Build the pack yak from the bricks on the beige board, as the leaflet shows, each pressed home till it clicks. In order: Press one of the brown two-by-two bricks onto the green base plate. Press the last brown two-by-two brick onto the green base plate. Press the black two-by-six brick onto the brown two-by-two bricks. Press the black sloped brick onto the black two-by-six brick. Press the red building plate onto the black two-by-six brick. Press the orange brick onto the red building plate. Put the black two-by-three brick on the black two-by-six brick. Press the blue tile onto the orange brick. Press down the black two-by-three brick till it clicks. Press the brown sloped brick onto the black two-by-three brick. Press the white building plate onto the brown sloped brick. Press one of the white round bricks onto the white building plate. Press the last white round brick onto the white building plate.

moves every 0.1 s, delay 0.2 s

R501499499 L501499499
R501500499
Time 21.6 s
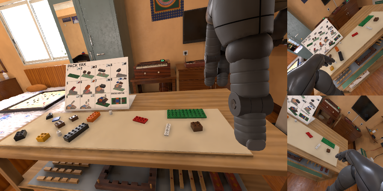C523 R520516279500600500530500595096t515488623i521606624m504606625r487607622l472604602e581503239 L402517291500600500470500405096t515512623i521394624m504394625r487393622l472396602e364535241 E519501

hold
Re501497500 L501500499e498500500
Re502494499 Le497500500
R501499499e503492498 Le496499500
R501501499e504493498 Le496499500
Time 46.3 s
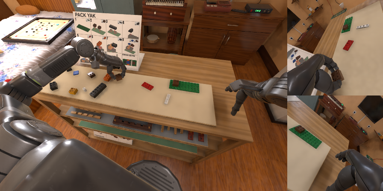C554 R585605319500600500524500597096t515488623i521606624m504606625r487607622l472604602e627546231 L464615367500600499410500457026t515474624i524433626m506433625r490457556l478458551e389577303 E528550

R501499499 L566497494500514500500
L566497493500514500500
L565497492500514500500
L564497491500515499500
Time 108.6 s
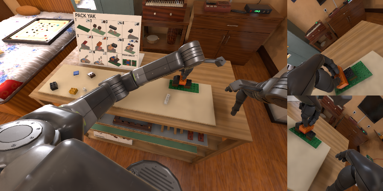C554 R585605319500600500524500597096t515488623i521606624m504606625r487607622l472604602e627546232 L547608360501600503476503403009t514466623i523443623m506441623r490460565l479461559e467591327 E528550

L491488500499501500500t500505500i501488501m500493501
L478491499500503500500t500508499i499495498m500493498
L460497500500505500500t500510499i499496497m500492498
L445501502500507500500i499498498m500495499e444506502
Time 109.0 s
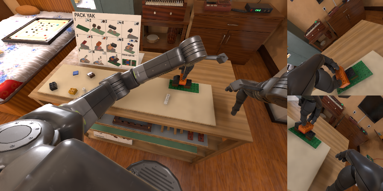C554 R585605319500600500524500597096t515488623i521606624m504606625r487607622l472604602e626546231 L545605359500600500476500403029t515473625i525428628m507431627r490460566l479461559e467590326 E528550

L436502503499508500500t500504500e433505499
L431503501499508500500e428502494
L431503499499508500500
L431503499500509500500
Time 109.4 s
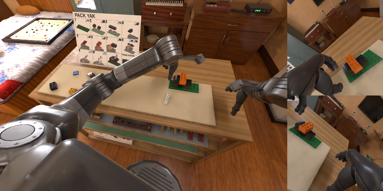C554 R585605319500600500524500597096t515488623i521606624m504606625r487607622l472604602e627546231 L526605359500600501468501405043t515483624i524424625m507424626r490460566l479461559e447592327 E528550

L433503501500509500500
L434504502500508500500
L434504502500508500500
L432503501499509500500
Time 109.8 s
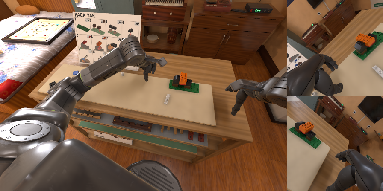C554 R585605319500600500524500597096t515488623i521606624m504606625r487607622l472604602e627546231 L499606359500600501457501410044t515483624i524424625m507424626r490460566l479461559e417590320 E528550

L436502501499508501500e435437463
L443502501500507501500e449423467
L449503501500506500500
L449503500500507500500e480396473
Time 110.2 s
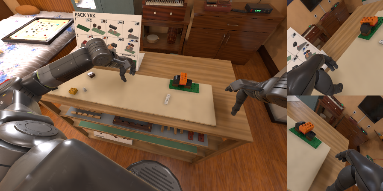C554 R585605319500600500524500597096t515488623i521606624m504606625r487607622l472604602e627546231 L473608360500600500446500416044t515483624i524424625m507424626r490460566l479461559e390573306 E528550

L442501499500508500500e494399472
L436500500500507500500e499428471
L436499503501506499500e494468470
L436500503501507499500e488495470
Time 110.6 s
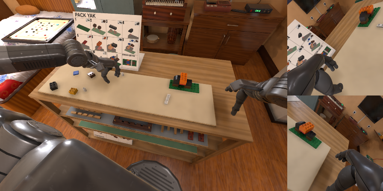C554 R585605319500600500524500597096t515488623i521606624m504606625r487607622l472604602e627546231 L452610360499600500438499422044t515483624i524424625m507424626r490460566l479461559e380535295 E528550

L436502502500509500500
L435503501499509500500
L435503501499509500500
L435502501500509500500
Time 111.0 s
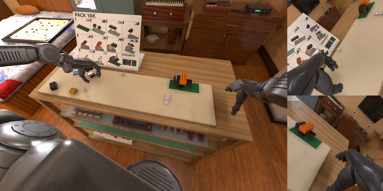C554 R585605319500600500524500597096t515488623i521606624m504606625r487607622l472604602e627546232 L426611362500600501431501428044t515483624i524424625m507424626r490460566l479461559e377528284 E528550

L434501502500510501500
L433501502500510501500
L434502501500509501500
L435503500500508501500
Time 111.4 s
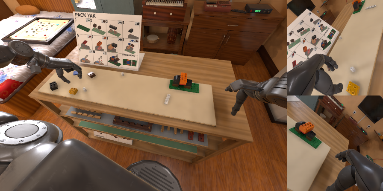C554 R585605319500600500524500597096t515488623i521606624m504606625r487607622l472604602e627546231 L399612362501600500423501437044t515483624i524424625m507424626r490460566l479461559e373534279 E528550

L438504501500508501500
L448506501500507501500
L467510501
L484511501500502501500
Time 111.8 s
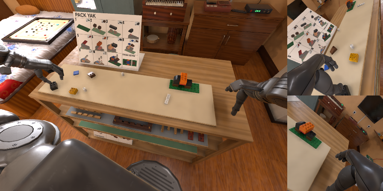C554 R585605319500600500524500597096t515488623i521606624m504606625r487607622l472604602e628546231 L373613363501600501416501446044t515483624i524424625m507424626r490460566l479461559e374541284 E528550

hold
hold
hold
hold
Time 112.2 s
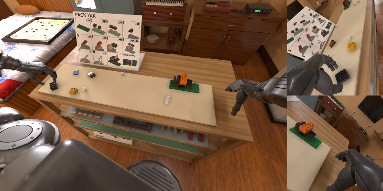C554 R586605319500600500524500597096t515488623i521606624m504606625r487607622l472604602e628546231 L364617363500600501413501450044t515483624i524424625m507424626r490460566l479461559e376546290 E528550

hold
hold
L502499499
hold
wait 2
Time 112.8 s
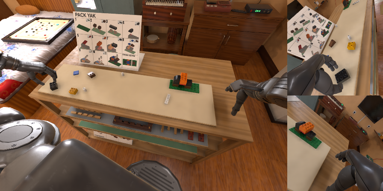C554 R586605319500600500524500597096t515488623i521606624m504606625r487607622l472604602e628546231 L364617363500600501414500450044t515483624i524424625m507424626r490460566l479461559e376546290 E528550

L501507500
L502516500t500496500i500503500m500504500
L502520501t500491500i500508500m500509500
L502518501t500487500i500512500m500513500
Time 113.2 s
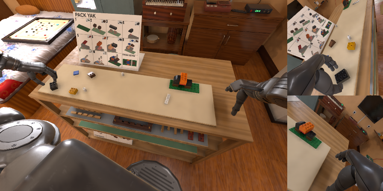C554 R586605319500600500524500597096t515488623i521606624m504606625r487607622l472604602e627546231 L364618363500600501414500450044t515483624i524424625m507424626r490460566l479461559e376546290 E528550

L501510500t500488500i500512500m500513500
L501503500t500497500i500505500m500504499
Lt501489496i499503498m499504497r500500499l500500499
Lt502478493i498508497m499509495r500500497l500500497
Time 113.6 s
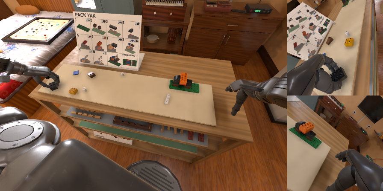C554 R585605319500600500524500597096t515488623i521606624m504606625r487607622l472604602e627546231 L365625364500600501414501450027t515476625i524433626m507433627r490460566l479461559e378549293 E528550

L500501499t503470489i498512496m499513494l501500497
Lt503472490r500500497
Lt503472490i498514496m499514494r500500497l501499498
L501498499l501499498
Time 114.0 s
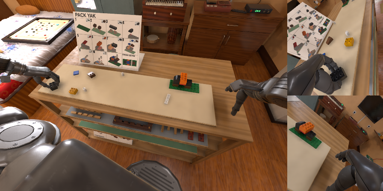C554 R585605319500600500524500597096t515488623i521606624m504606625r487607622l472604602e627546232 L365625364500600501414500450026t515474624i524433625m506433625r490460563l479461557e378549294 E528550

L501489499r500500497l500500498
L501478500r500500497l500500498
L502472500
L502474499r500499498l500499498
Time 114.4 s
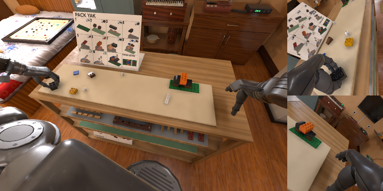C554 R585605319500600500524500597096t515488623i521606624m504606625r487607622l472604602e627546231 L365624363500600501414500450026t515474624i524432625m506433625r490460561l479460554e377549293 E528550

L501483499
hold
L501498499t502473491r499499499l500499499
hold
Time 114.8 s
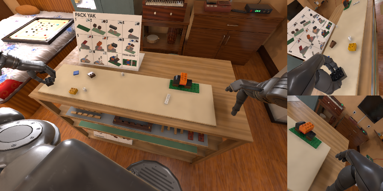C554 R586605319500600500524500597096t515488623i521606624m504606625r487607622l472604602e627546231 L365615364500600501414500450026t515474624i524432625m506433625r490459558l479460552e376546290 E528550

hold
L516497499500498500500t502472490m500514495r500499499
L533494499500497500500
L551491498500495500500
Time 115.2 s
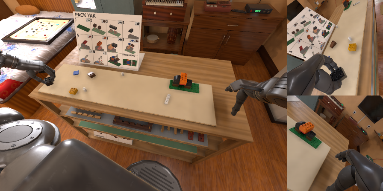C554 R586605319500600500524500597096t515488623i521606624m504606625r487607622l472604602e628546231 L365615363500600501414500449026t515474624i524433625m506433625r490459557l478459551e376546289 E528550

L562490498500493500500
L569490498500492500500
L570490497500492499500
L570490497500492499500
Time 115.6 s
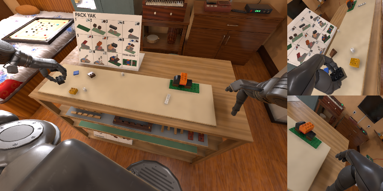C554 R586605319500600500524500597096t515488623i521606624m504606625r487607622l472604602e628546231 L386612363499600500418500443026t515474624i524433625m507433626r490458556l478459551e374539282 E528550

L570490497500492499500
L570490498500492499500e506485509
L570491498500492499500
L569491499500492499500
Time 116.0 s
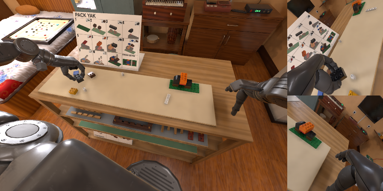C554 R585605319500600500524500597096t515488623i521606624m504606625r487607622l472604602e627546231 L413609362500600500425500434026t514474624i524433625m507433626r490458556l478459551e374533279 E528550

L571490498500492499500
L572490496500492499500
L572491494500492500500
L569491496501492500500
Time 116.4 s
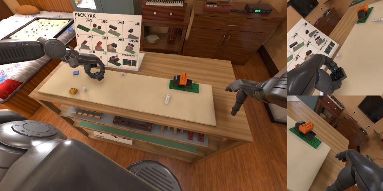C554 R585605319500600500524500597096t515488623i521606624m504606625r487607622l472604602e627546232 L441606362500600500432500427026t514474624i524433625m507433626r490458556l478459551e377530287 E528550

L565491498501491499500e518590538
L565491498501491499500e537592544
L568488497501492500500e556577549
L571488497501492500500e569560549
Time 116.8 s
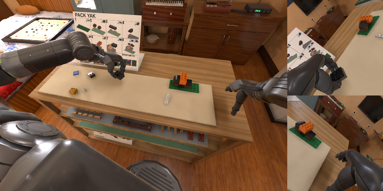C554 R585605319500600500524500597096t515488623i521606624m504606625r487607622l472604602e627546232 L467603360501600500440500420026t514474624i524433625m507433626r490458556l478459551e382554301 E528550

L571488498500492500500e576542546
L571489497500493500500
L569489495500493500500
L569489494501492500500
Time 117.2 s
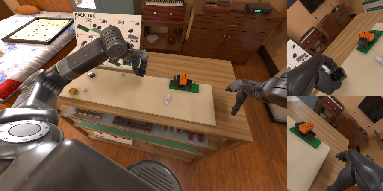C554 R585605319500600500524500597096t515488623i521606624m504606625r487607622l472604602e627546231 L495598360501600500450500414026t514474624i524433625m507433626r490458556l478459551e406579319 E528550

L568489496501492500500
L568490497500492500500
L567491497500493500500t504473491m499515494r500499499
L563493496500493500500
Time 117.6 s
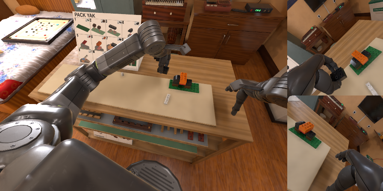C554 R585605319500600500524500597096t515488623i521606624m504606625r487607622l472604602e627546231 L522594359501600500459501409026t514474624i524433625m507433626r490458556l478459551e437583330 E528550

L556496496501494500500e556488498
L544502497501495499500
L533509498501496499500
L523517499
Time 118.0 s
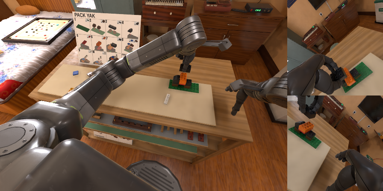C554 R585605319500600500524500597096t515488623i521606624m504606625r487607622l472604602e626546231 L546593358500600500468500405026t515474624i524433625m506433625r490457556l478459551e464580332 E528550

L517522499500498499500
L510526500
L505528499
L500527500
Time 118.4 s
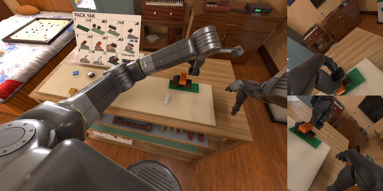C554 R585605319500600500524500597096t515488623i521606624m504606625r487607622l472604602e626546231 L555600357501600500471500404026t515474624i524433625m506433625r490457556l478459551e473581329 E528550

L498525499
L498516500
hold
hold
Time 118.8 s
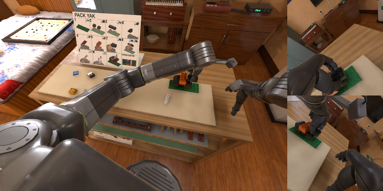C554 R585605319500600500524500597096t515488623i521606624m504606625r487607622l472604602e626546231 L556611357501600500471500404026t515474624i524433625m506433625r490457556l478459551e473586327 E528550

hold
hold
hold
L497499499
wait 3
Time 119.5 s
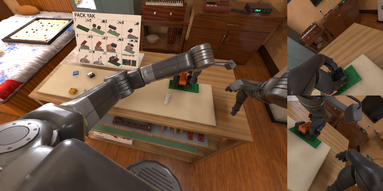C554 R585605319500600500524500597096t515488623i521606624m504606625r487607622l472604602e626546231 L556611357501600500471501404026t515474624i524433625m506433625r490457556l478459551e472587327 E528550

L498499501501499501500
L498500502502499501500
hold
L499501500
